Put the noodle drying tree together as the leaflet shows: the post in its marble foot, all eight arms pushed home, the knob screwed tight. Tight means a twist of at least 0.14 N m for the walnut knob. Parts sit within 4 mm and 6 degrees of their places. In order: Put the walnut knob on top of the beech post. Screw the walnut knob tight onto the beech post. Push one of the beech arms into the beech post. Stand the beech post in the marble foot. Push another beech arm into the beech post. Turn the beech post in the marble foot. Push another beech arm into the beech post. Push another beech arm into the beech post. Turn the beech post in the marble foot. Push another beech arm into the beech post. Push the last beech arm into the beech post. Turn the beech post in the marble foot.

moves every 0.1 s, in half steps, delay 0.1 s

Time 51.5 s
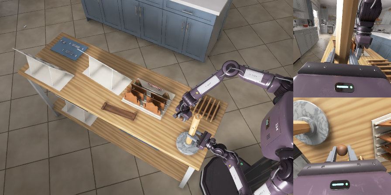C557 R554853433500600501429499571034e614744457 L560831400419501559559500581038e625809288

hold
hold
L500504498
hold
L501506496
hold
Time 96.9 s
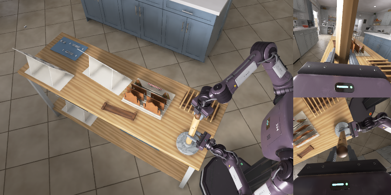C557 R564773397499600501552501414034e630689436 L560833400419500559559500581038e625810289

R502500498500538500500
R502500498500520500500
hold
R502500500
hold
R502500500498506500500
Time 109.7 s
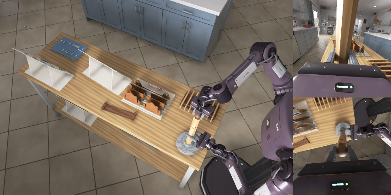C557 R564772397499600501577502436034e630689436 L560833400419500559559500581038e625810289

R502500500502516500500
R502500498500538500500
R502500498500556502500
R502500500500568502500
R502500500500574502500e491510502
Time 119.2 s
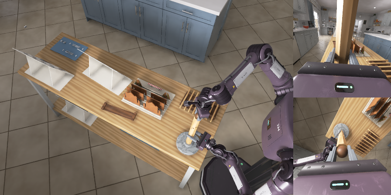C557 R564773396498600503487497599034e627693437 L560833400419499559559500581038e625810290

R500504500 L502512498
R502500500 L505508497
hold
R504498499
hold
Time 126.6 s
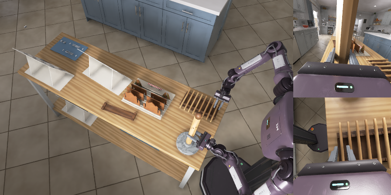C557 R623863461476588459414500551027e692747495 L560833400419500559559500581038e624810288

R494520487500498498500
R487544475500496498500e442514503
R483552470
R487546471e455528499
R493526482
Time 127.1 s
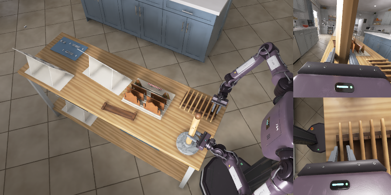C557 R620874455478588459413501549027e680751496 L560833400419500559559500581038e624810288

hold
hold
R500498498
R500498498502500500495
R503498496
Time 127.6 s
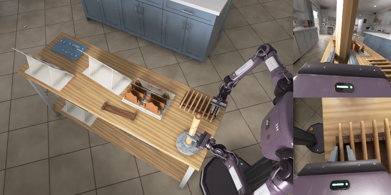C557 R620875455477589459413500549027e680752496 L560833400419500559559500581038e624810288

R505498495
R505498497500500500505
hold
hold
R500498498500500500478
hold
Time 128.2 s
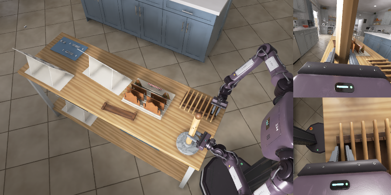C557 R620875454477589459413500549022e680752496 L560833400419500559559500581038e624810288

hold
hold
hold
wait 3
R498476498e523498498
R496448497
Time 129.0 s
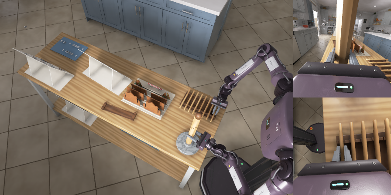C557 R620874454477589459413500549011e682752495 L560833400419500559559500581038e624810288

R495424493500500500500
R485408485
R477402481500504500500
R471402480
R467402481500504500500
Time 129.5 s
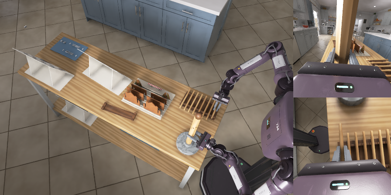C557 R616851452476588460414499551011e694746495 L560833400419500559559500581038e624809289

R465404481498504500500
R464406478498504500500
R464406477500504500500
R468406475500504500500
R470406478500504500500
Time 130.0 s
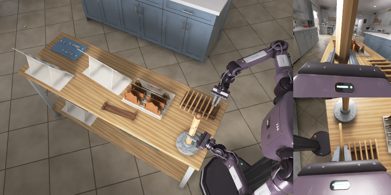C557 R606824447474588461416499554011e693744495 L560833400419500559559500581038e624809289

R470406478500504500500
R470406478500504500500
R467408473500504500500
R464412466e447472502
R458428453500502500500
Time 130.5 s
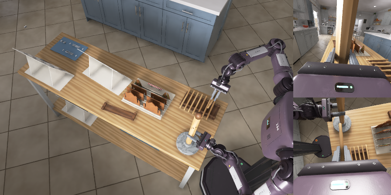C557 R597798441472588462418499558011e683740496 L560833400419500559559500581038e624810289

R453442440
R454456434
R458464437
R465472448
R477480463
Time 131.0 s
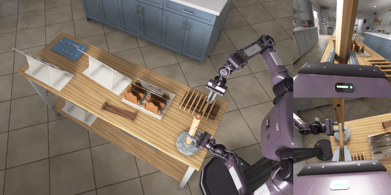C557 R585785425472588462419500558011e663732493 L560833400419500559559500581038e624810289

R489488482e481486492
R499494494
hold
hold
hold
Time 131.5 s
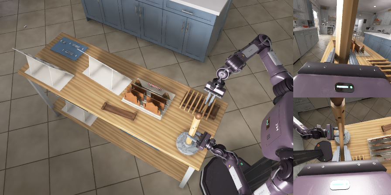C557 R583783422472588462419499559011e661731492 L560833400419500559559500581038e624810289

hold
R498504489
R497508483
R496510481
R498510481
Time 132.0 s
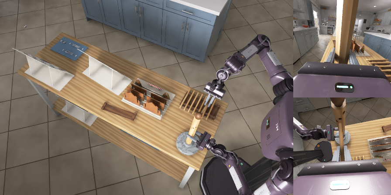C557 R582784419472588462419499558011e659731492 L560833400419500559559500581038e624810289

R499506485
hold
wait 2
R499498496
R495498493
R494500491
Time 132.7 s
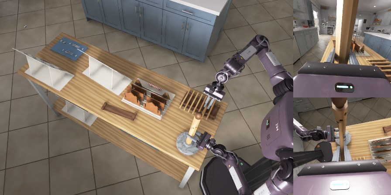C557 R581785418472588462419499558011e657731491 L560833400419500559559500581038e624810289

R496500491
R497500493
hold
hold
hold
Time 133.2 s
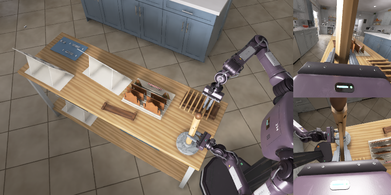C557 R580786417472588462419499558011e656731491 L560833400419500559559500581038e624810289

hold
hold
R505500497
hold
hold
R500498498
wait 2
R498498500
R496498501
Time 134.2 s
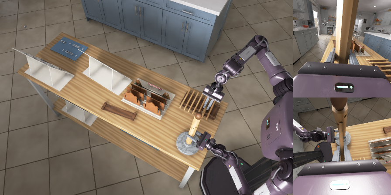C557 R580786417472588462419499558011e656731491 L560833400419500559559500581038e624810289

R498498500
hold
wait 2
R500498498
R496500497
R495500493
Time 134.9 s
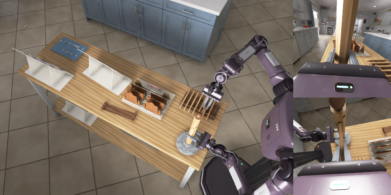C557 R579786417472588462419499558011e655731490 L560833400419500559559500581038e624810289

R496500489
R496498489
hold
R501500496500502500500
hold
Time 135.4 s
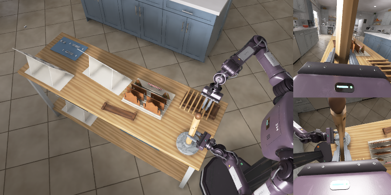C557 R578786416472588462419499559011e654730490 L560833400419500559559500581038e624810289

hold
R499498496
R498498491
R496498491
R496498491
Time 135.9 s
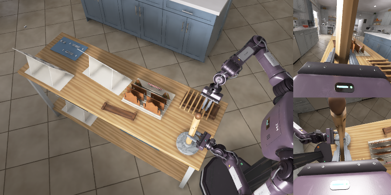C557 R578786415472588462419499559011e653730489 L560833400419500559559500581038e624810289

hold
hold
R500500498
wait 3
R497498493
R494498489
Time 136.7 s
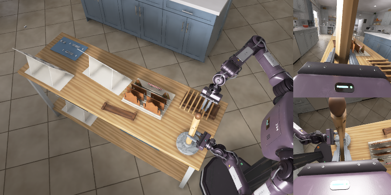C557 R577786414472588462419500559011e652730489 L560833400419500559559500581038e624810289

R493498486
R494498487
hold
hold
hold
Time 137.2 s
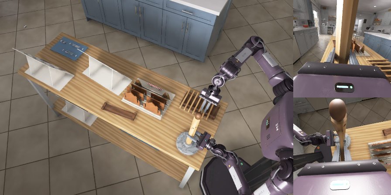C557 R576786412472588462419500559011e649730488 L560833400419500559559500581038e624810289

R499498496
R497498493
R497500493
R497500493
hold
hold
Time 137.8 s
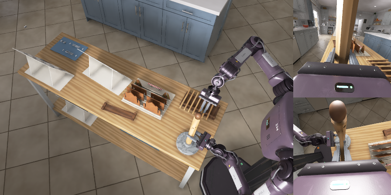C557 R575786411472588462419500559011e648730487 L560833400419500559559500581038e624810289

hold
R501500496
R499500494
R499500494
R499500494
hold
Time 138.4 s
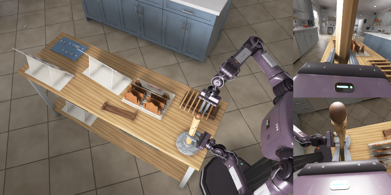C557 R574786410472588462419499559011e648730487 L560833399419500559559499581038e624810289

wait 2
R499500494
R497500493
R498500491
R498500491
R498500491
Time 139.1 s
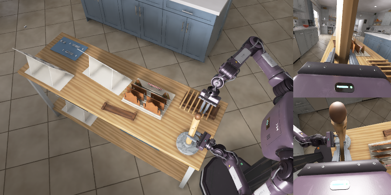C557 R574786410472588462419499559011e647729487 L560833399419500559559499581038e624810288

hold
R497500493
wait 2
R496500491
R494500489
hold
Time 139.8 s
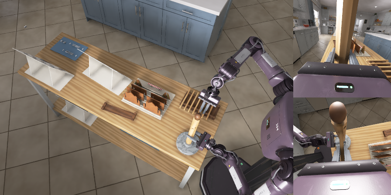C557 R574786410472588463419500559011e646729486 L560833399419500558558498581038e624810288

R496500489
R496500489
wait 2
R496502489
R494502489
R494502489
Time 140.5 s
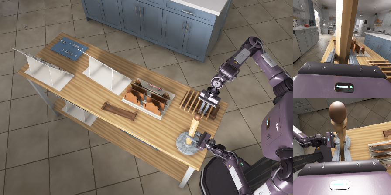C557 R573786409472588463419499559011e646729486 L559833399418500558558498582038e624810288

R492502488
hold
hold
R496502491
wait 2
R494502489
R494502487
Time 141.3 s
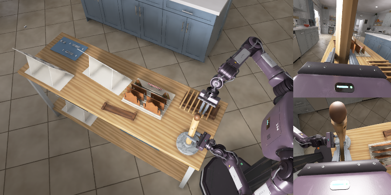C557 R573785409472588463419500559011e645729486 L559833399418500558558498582038e624810288

R494502487
R494502487
hold
hold
R497502493
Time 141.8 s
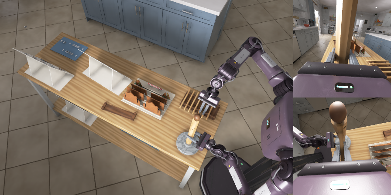C557 R573785408472589463419500559011e645729485 L559833399418500558558498582038e624810288

R502502500
R505502505e511498506
R507502507
R507502504
hold
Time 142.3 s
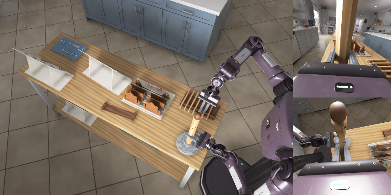C557 R574786410472588462419499559011e648729487 L560833399419500558558500581038e624810289

R502500498
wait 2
R502500498
R504500501
R504500501
R504500501
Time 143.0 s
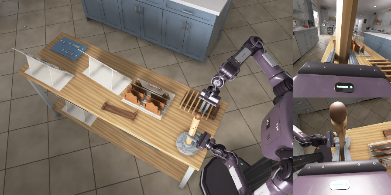C557 R574786411472588462419499559011e648729487 L560833400419500559559500581038e624810289

R504500501
hold
hold
hold
R502498500
R504498501
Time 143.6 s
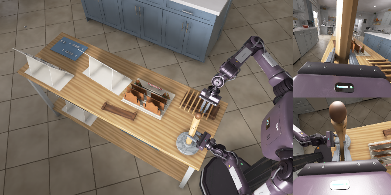C557 R575786411472588462419500559011e649729488 L560833400419500559559500581038e624809289

R504498503
hold
R502498500
hold
hold
R499500496
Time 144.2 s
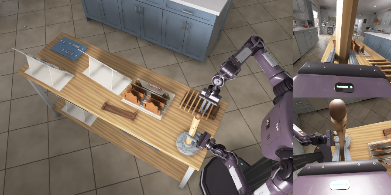C557 R575786412472588462419500559011e649729488 L560833400419500559559500581038e624809289

R497502493
R496500491 L505510497
R496500491 L506514499
R496500491 L508516502
R496500491 L509518506
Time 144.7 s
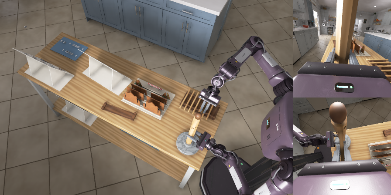C557 R574786410472588462419499559011e648729487 L560833399419500559559500581038e624810289

R494500491 L512520511
R494500491 L515520515
R495502493498500500500
R495502493
hold
